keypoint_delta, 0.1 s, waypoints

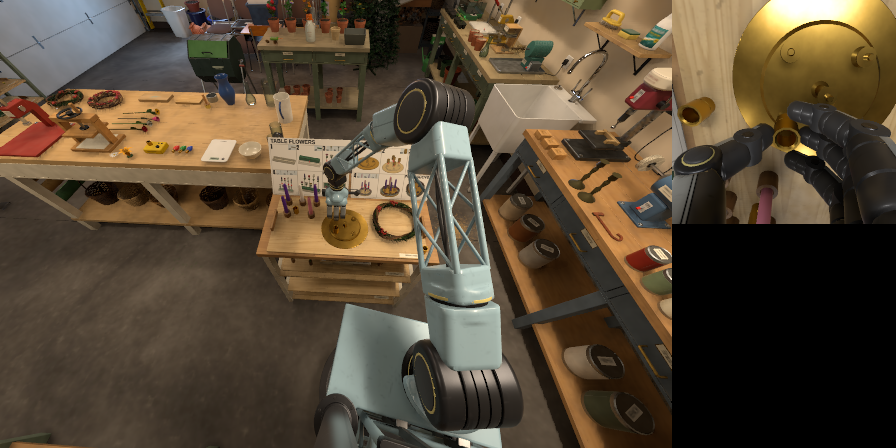R 4 881 670, 0 100 0, -5 0 -100, 24, tips 0 -22 174, 30 12 174, 0 25 178, -30 12 174. Camera 964, 0 83 56, 100 0 0

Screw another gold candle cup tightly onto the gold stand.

R500499497512500482488500518t500521491i500498500m500482495r500498500
